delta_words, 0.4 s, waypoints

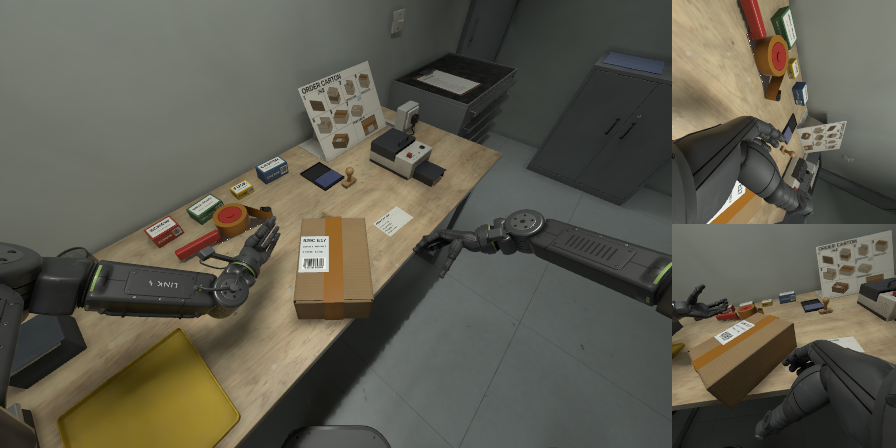R 223 530 350, -63 66 -41, -43 14 89, 75, tips 12 -4 105, 18 83 106, 3 83 105, -10 84 102, -23 81 89. L -157 474 422, 53 -35 78, 32 -77 -56, 75, tips 12 5 104, 18 -83 105, 4 -83 106, -11 -83 102, -23 -80 90. Base. Head 0 49. Camera 1560, 0 75 66, 100 0 0

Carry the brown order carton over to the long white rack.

R left 22 down 16 away 20 tipnear 6 cw 10 tipleft 12 open 1t500500500i500500500m500500500r500500500l499502499 L left 2 down 5 near 1 tipaway 12 cw 10 tipleft 6 close 1t500500500m500500500r500500500l500498499 B500500500
